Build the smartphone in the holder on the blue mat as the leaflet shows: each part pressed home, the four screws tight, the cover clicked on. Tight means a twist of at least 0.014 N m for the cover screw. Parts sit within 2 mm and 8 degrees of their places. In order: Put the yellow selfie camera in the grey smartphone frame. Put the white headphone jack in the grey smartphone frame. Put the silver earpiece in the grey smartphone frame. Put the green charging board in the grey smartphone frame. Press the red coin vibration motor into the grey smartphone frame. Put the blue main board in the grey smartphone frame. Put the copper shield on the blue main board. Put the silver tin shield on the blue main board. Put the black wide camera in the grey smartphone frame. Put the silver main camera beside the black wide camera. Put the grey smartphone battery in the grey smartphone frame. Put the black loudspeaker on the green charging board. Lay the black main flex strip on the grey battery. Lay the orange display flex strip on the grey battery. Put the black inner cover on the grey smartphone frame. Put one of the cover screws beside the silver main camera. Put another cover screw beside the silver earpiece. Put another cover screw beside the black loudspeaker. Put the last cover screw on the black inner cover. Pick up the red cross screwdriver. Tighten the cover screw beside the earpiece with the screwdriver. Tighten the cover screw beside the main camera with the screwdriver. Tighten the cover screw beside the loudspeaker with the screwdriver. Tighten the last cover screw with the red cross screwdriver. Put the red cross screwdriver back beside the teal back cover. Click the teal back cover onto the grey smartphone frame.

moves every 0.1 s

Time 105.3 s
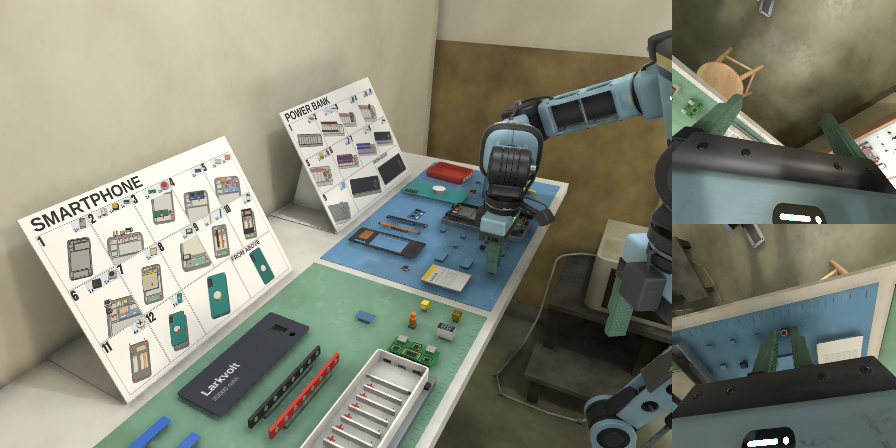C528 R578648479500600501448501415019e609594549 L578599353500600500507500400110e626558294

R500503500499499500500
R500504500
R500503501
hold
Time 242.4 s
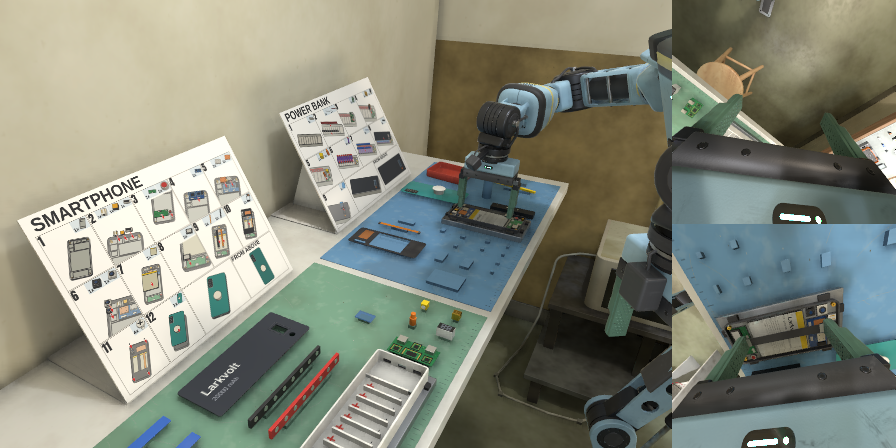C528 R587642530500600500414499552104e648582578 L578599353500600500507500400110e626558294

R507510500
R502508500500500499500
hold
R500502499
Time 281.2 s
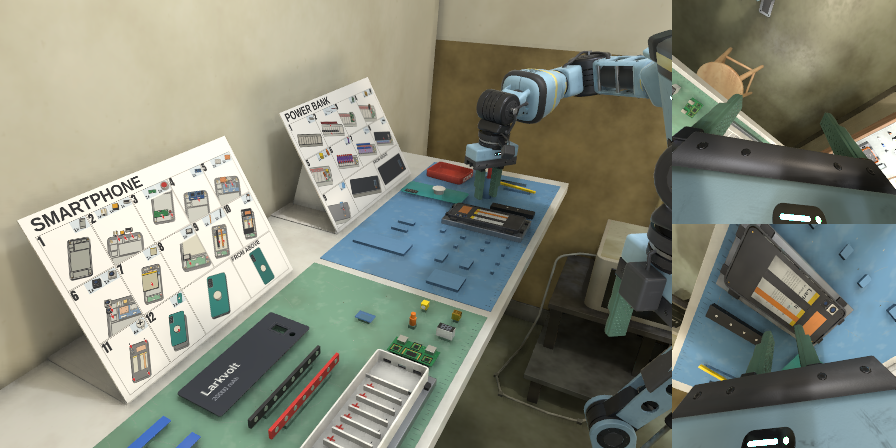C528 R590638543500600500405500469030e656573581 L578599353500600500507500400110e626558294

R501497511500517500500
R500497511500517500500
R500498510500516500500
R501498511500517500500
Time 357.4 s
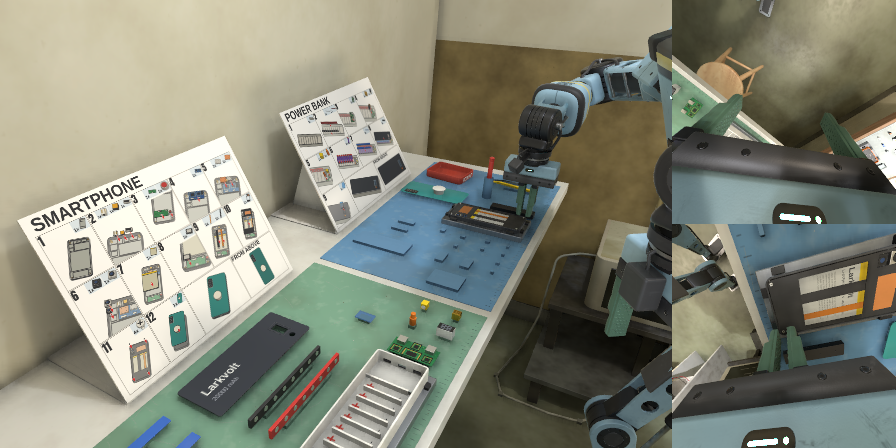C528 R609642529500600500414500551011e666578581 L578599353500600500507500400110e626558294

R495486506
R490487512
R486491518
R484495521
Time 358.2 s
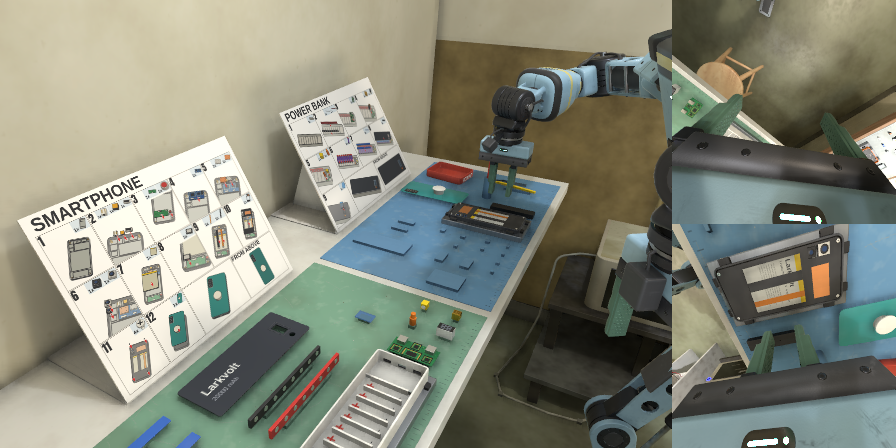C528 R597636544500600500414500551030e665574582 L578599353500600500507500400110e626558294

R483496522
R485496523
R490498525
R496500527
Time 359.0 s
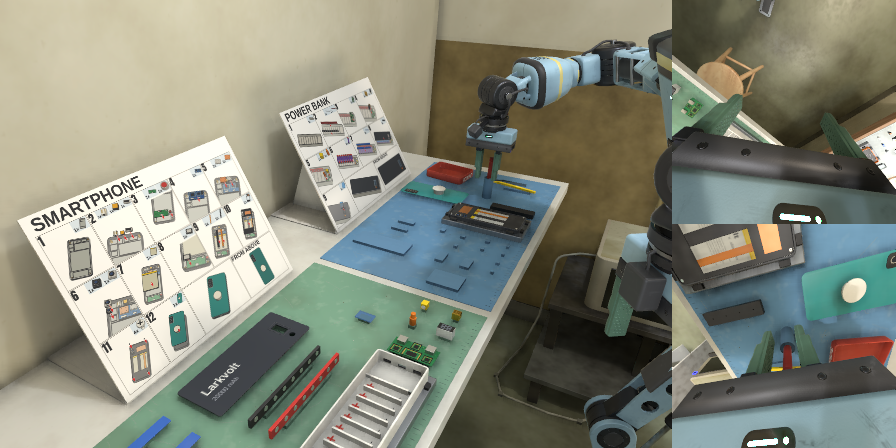C528 R596635566500600500414500551030e669567583 L578599353500600500507500400110e626558294

R511502517
R508502513
R505501508
R503501504
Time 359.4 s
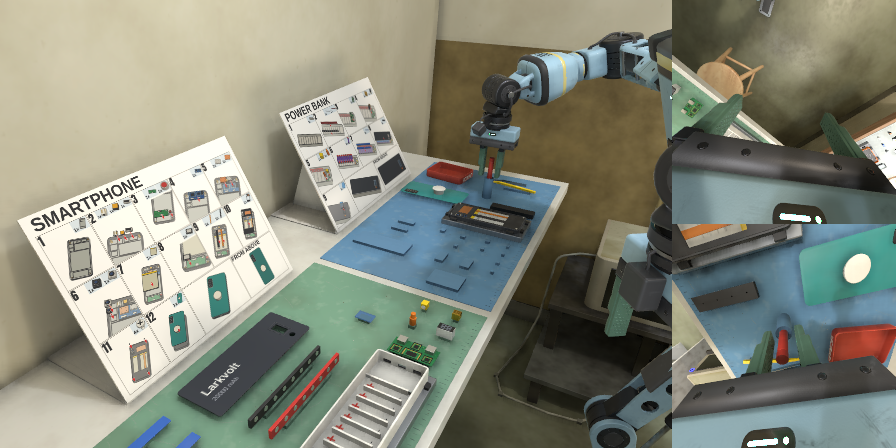C528 R599636571500600500414500551030e673563583 L578599353500600500507500400110e626558294

R502501502
hold
R500500500
hold
R500500500500500500492
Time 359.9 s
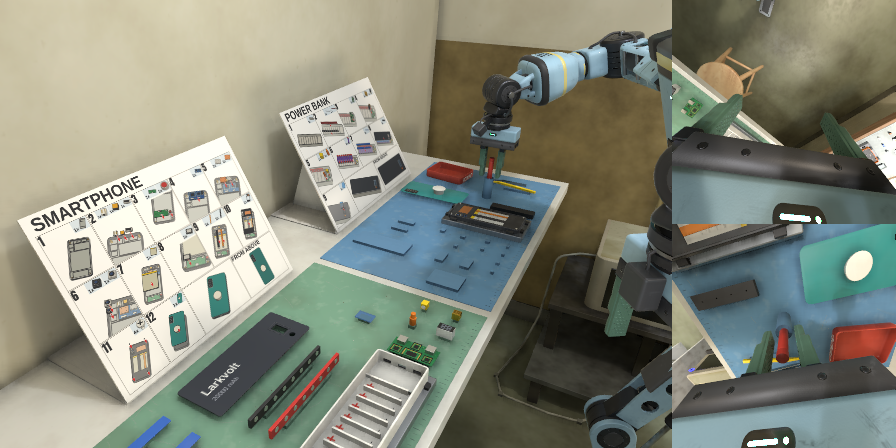C528 R600636571500600500414500551030e673562583 L578599353500600500507500400110e626558294

hold
R500500500500501500492
hold
R500500500500500500493
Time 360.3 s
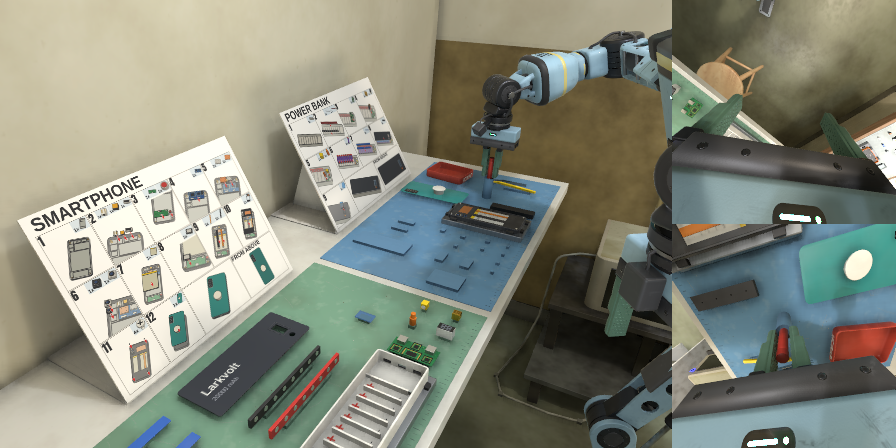C528 R600636571500600500415500552012e673562583 L578599353500600500507500400110e626558294

hold
R500500500500500500495
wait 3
R500499500
R500497500
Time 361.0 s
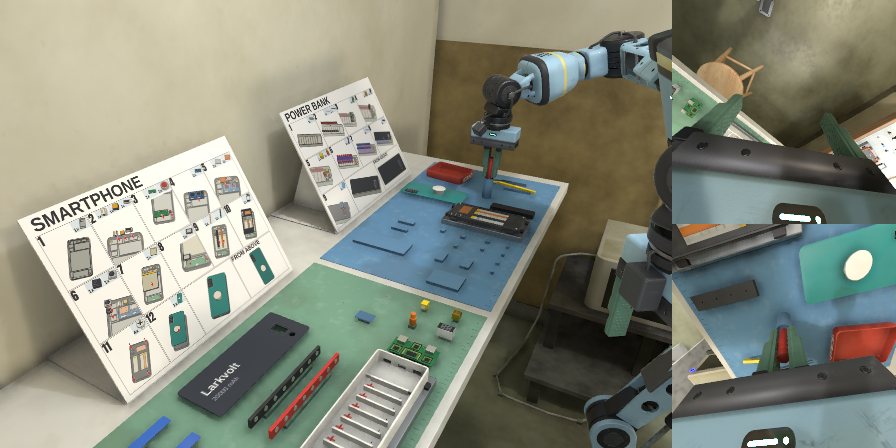C528 R600636571500600500415500552012e673562583 L578599353500600500507500400110e626558294

R500495500
R500493499
R500491499
R500489499
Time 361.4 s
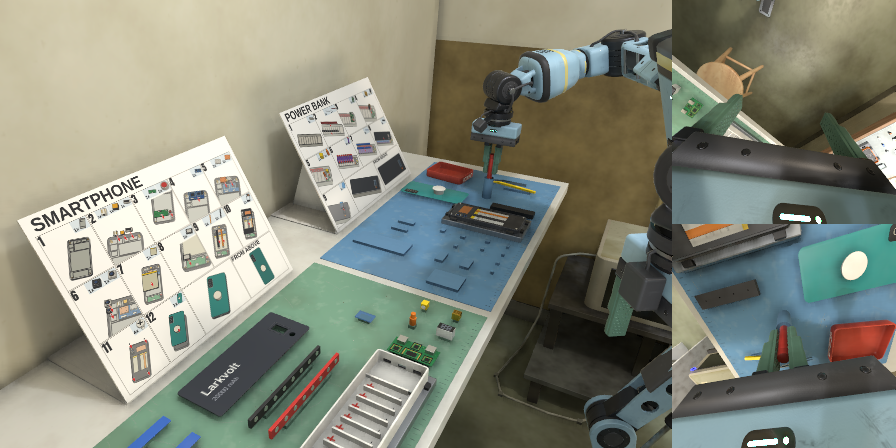C528 R600633571500600500415500552012e674561583 L578599353500600500507500400110e626558294

R500488499
R500488499
R500488499
R500488500
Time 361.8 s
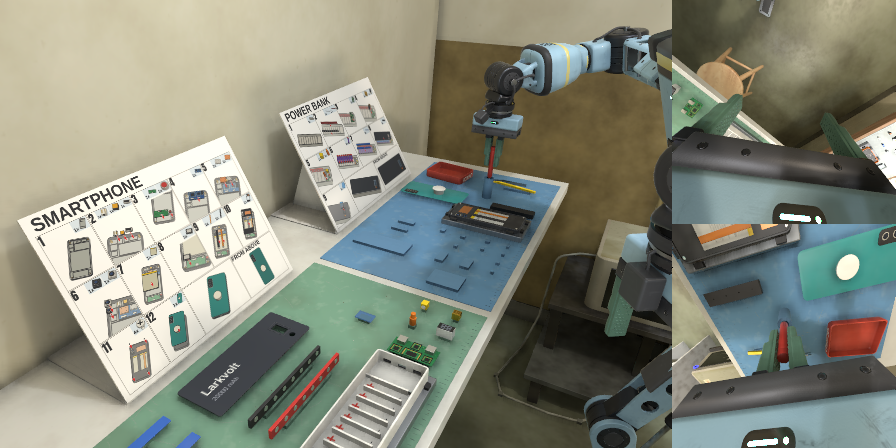C528 R600628571500600500415500552012e675560583 L578599353500600500507500400110e626558294

R500488501
R500488501500499500500
R499487500500496500500
R499487500500491500500
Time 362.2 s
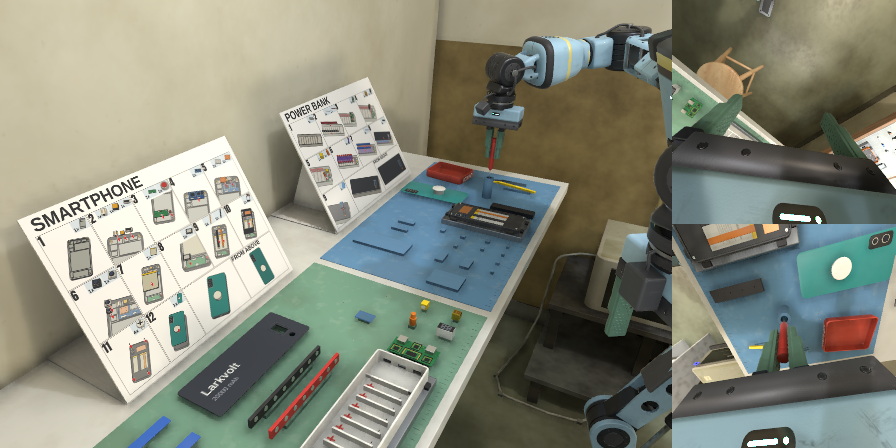C528 R599622571500600500413500550012e675558583 L578599353500600500507500400110e626558294

R498489499500487500500
R496490497500485500500
R494493494500484500500
R493496492500483499500
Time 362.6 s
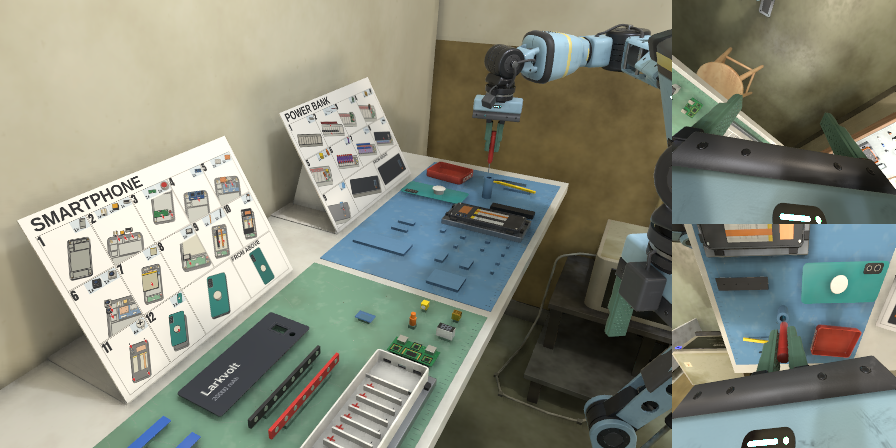C528 R598618570500600500405500530012e674560583 L578599353500600500507500400110e626558294

R491499491500483500500
R491501491500484500500
R492502491500484500500
R492502491500484500500
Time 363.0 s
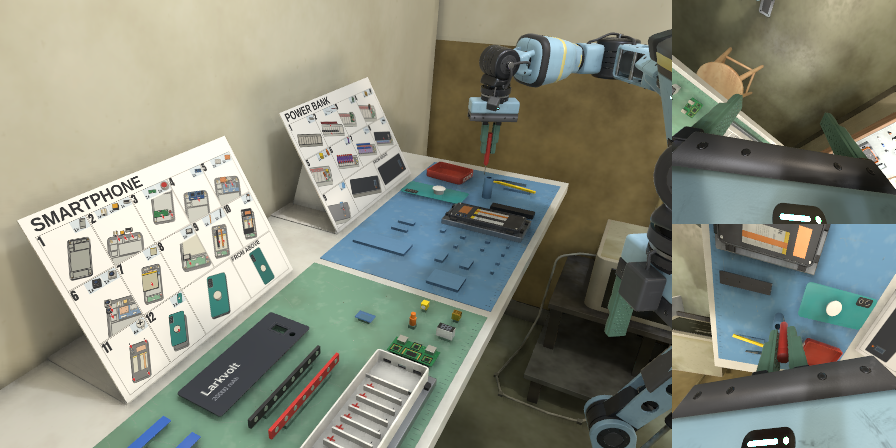C528 R594618566500600500400500505012e669565583 L578599353500600500507500400110e626558294

R492501492500483500500
R491501492500483500500
R491502492500484500500
R491502491500484500500
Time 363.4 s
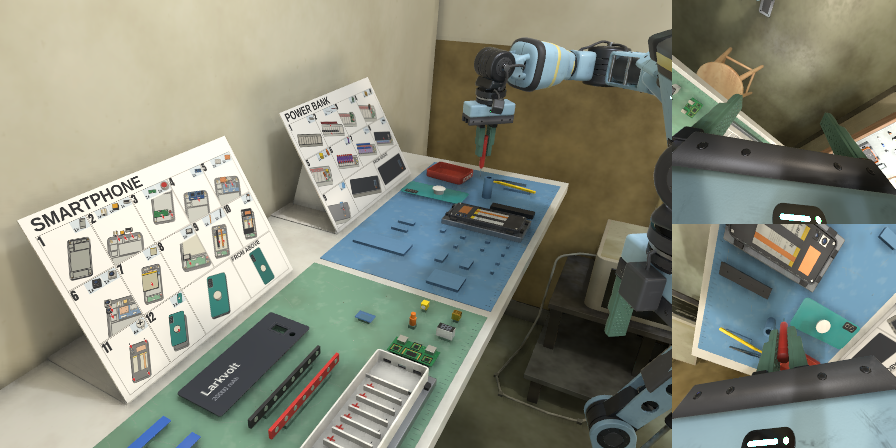C528 R590619562500600500402500480012e664570582 L578599353500600500507500400110e626558294

R491502491501484500500
R491501492501484500500e489506498
R491501492500483500500
R491501492500483500500
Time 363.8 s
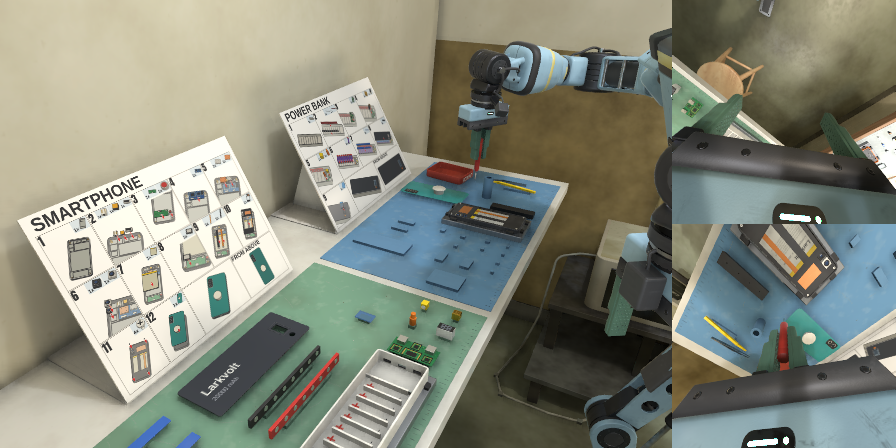C528 R586619559500600501410500456012e659573581 L578599353500600500507500400110e626558294

R492502491500484500500
R492500491500484500500
R491500491500483500500
R490501492500484500500
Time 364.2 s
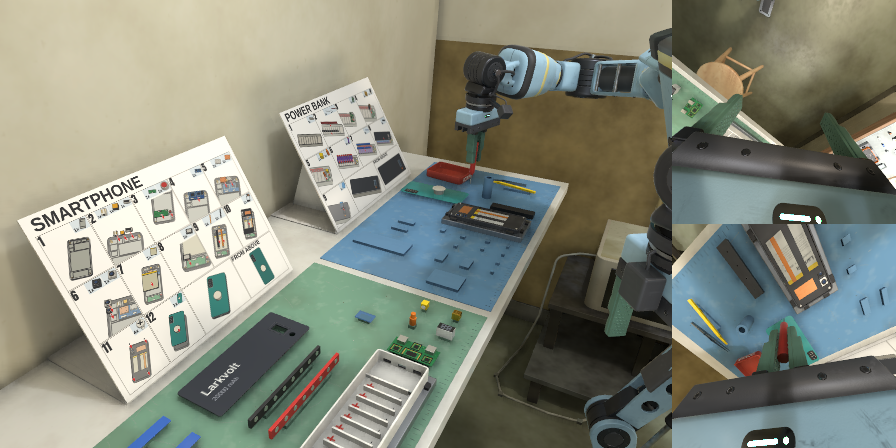C528 R583620555500600501424501435012e654576580 L578599353500600500507500400110e626558294

R491502491500484500500
R491502491500484500500
R492502491500484500500
R492504492500483500500
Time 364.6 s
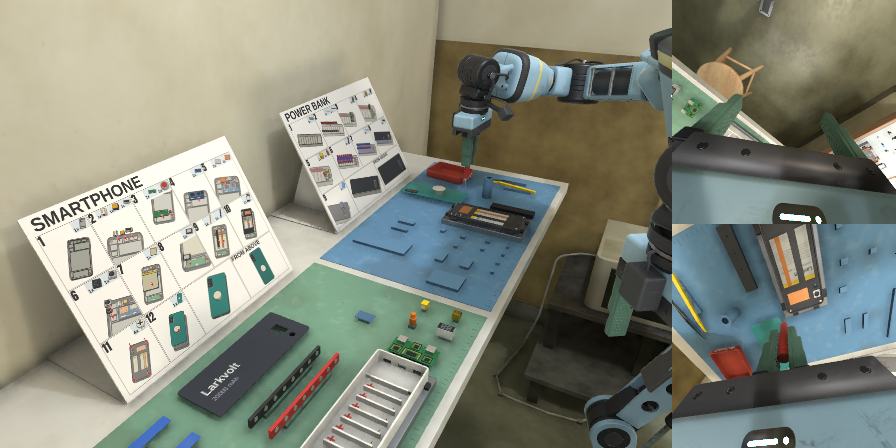C528 R579621551500600501443501418012e649579578 L578599353500600500507500400110e626558294

R493507494500483500500
R495510495500484500500
R497511497500486500500
R499511499500489500500
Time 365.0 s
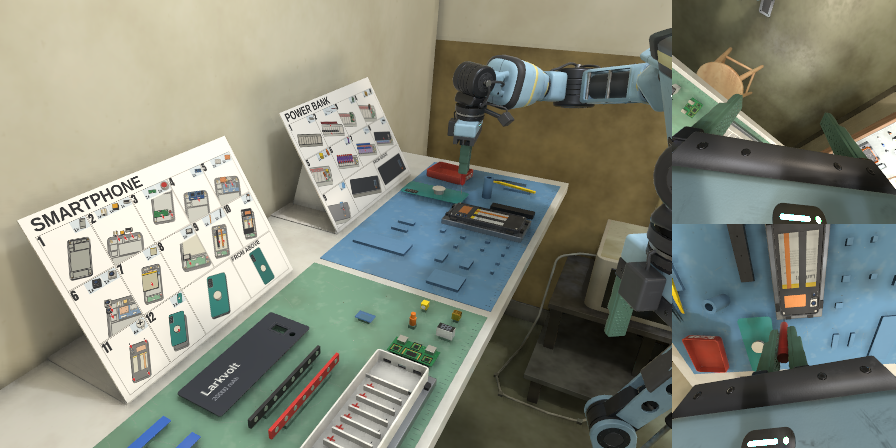C528 R576624549500600501464501407012e647581577 L578599353500600500507500400110e626558294

R500510500500494500500
R500508500
R500505500
R501503500
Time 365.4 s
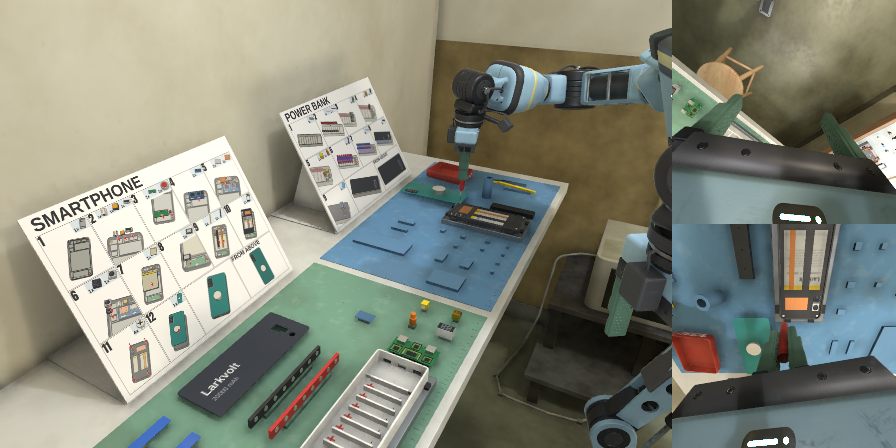C528 R576628548500600501469501405012e647582577 L578599353500600500507500400110e626558294

hold
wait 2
R500500500
R500501501
R501502501
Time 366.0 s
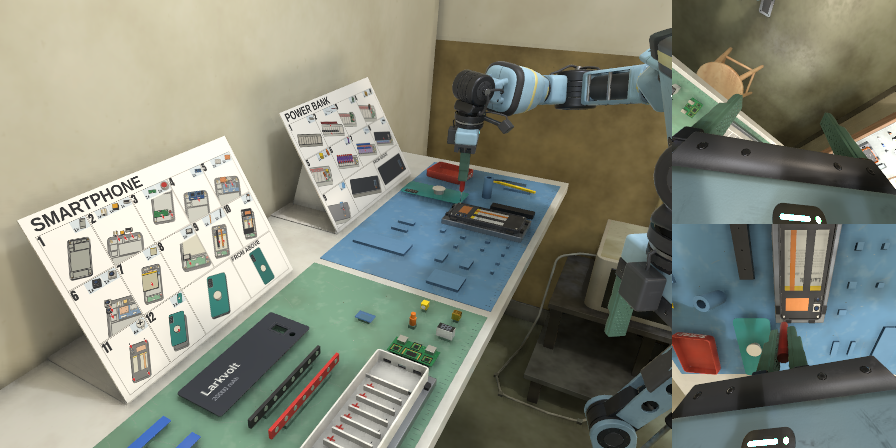C528 R576629549500600501469501405012e647582577 L578599353500600500507500400110e626558294

R501502500
R501502499
hold
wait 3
R500501500
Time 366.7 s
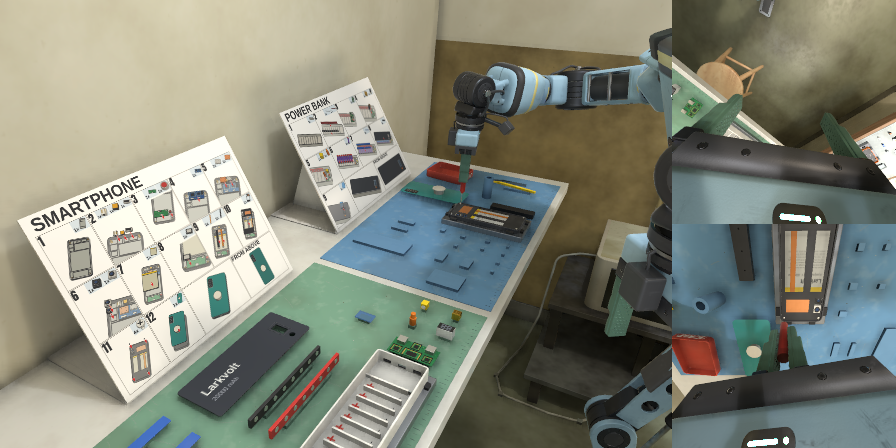C528 R577629549500600501469501405012e648582577 L578599353500600500507500400110e626558294

hold
R500501500
R500501500
hold
R500501500
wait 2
R500501500500514500500
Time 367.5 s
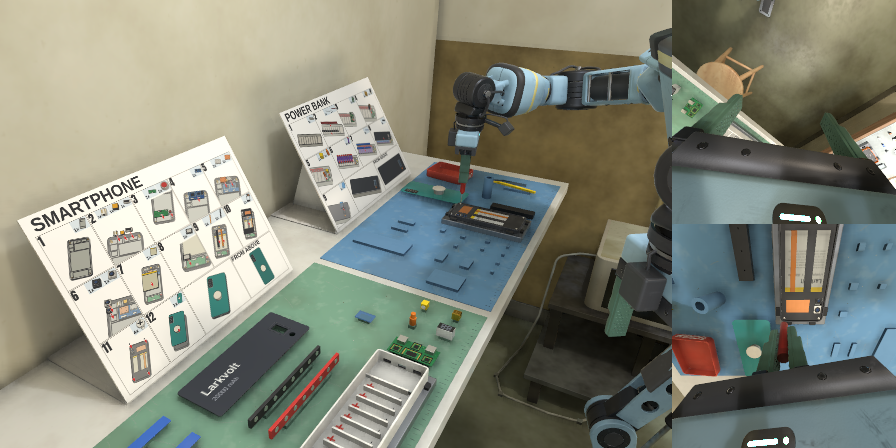C528 R577630549500600501469501405012e648582577 L578599353500600500507500400110e626558294

R500501500500528500500
R499501500500534500500
R499501500500535501500
R499501500500535501500
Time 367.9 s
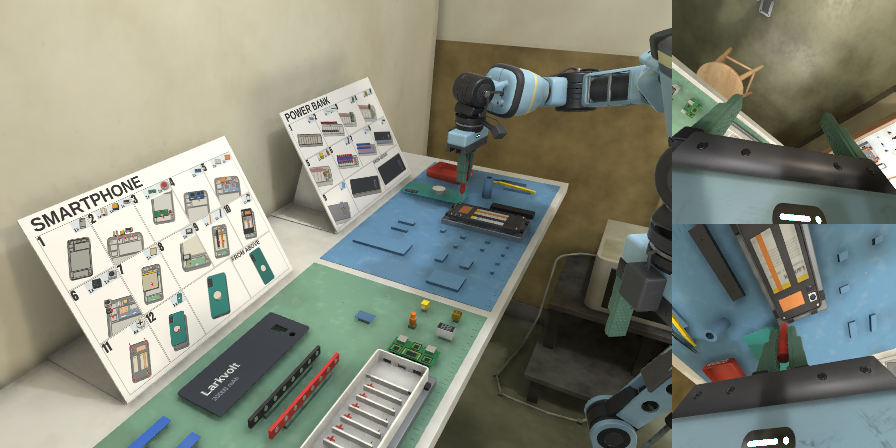C528 R577630549500600501430501429012e648584577 L578599353500600500507500400110e626558294

R500501500500535501500
R500501500500535500500
R500501500500533500500
R500501500500520500500
